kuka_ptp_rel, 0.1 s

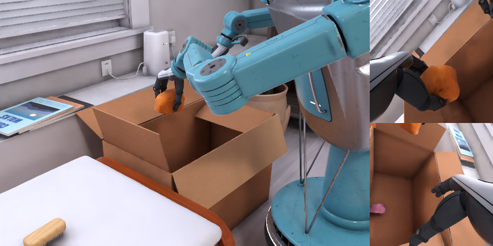R joints -45 40 51 144 54 -58 11, 328 -414 567, -18 0 -98, 98 0 -18, 96, tips 15 -12 123, 21 106 124, 4 106 125. L joints 89 -7 -89 87 30 -59 46, 517 -221 576, 8 -11 -99, -57 81 -14, 39, tips 15 -15 124, 21 -69 125, 5 -69 125. Torso joints 7. Camera 618 868 989, -13 -91 -40, -99 14 0

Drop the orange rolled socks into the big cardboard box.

L: PTP_REL {A1 -2.55, A2 -0.63, A3 -1.19, A4 -3.69, A5 -1.99, A6 3.47, A7 -0.55}
L: GRIP(24.7)
